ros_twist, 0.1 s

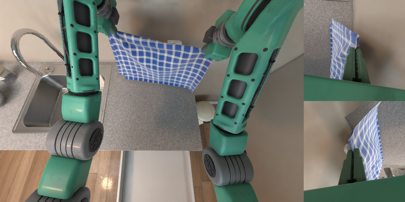R 590 -199 521, 50 0 -87, -84 26 -48, 2. L 686 152 521, 42 0 -91, 88 -27 40, 2. Base. Head 0 69. Camera 256 0 847, 36 0 -93, 0 -100 0

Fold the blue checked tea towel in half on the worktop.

right_twist: {linear: {x: 0.016, y: -0.013, z: 0.016}, angular: {x: 0.00, y: 0.00, z: 0.00}}
right_gripper: {position: 0.005}
left_twist: {linear: {x: 0.028, y: -0.004, z: 0.008}, angular: {x: 0.00, y: 0.00, z: 0.00}}
left_gripper: {position: 0.006}
cmd_vel: {linear: {x: 0.000, y: 0.000}, angular: {z: 0.00}}
head: {pan: 0.00, tilt: 0.00}
